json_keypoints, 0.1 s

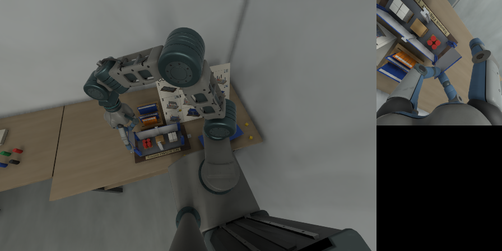R 370 329 198, -5 5 -100, 3 100 5, 0, tips 0 -8 156, 97 0 156, 0 8 157, -97 0 156. Base. Head -17 62. Camera 2 144 786, 45 -14 -88, -29 -96 0
{"arm": {"points": [376.7, 322.3, 317.4, 370.0, 318.6, 197.3, 370.6, 338.6, 198.3], "thumb": [0.0, -8.2, 156.2], "index": [97.4, 0.0, 155.6], "middle": [0.0, 8.1, 156.5], "ring": [-97.2, 0.0, 155.5]}, "base": [0.0, 0.0, 0.000], "head": [-0.295, 1.081]}

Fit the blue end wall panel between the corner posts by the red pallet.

{"arm": {"points": [374.6, 322.1, 314.4, 368.9, 318.0, 194.2, 369.5, 338.0, 195.1], "thumb": [0.0, 13.2, 141.7], "index": [97.5, 0.0, 155.5], "middle": [0.0, -25.8, 129.6], "ring": [-96.9, 0.0, 155.7]}, "base": [0.1, 0.0, 0.000]}
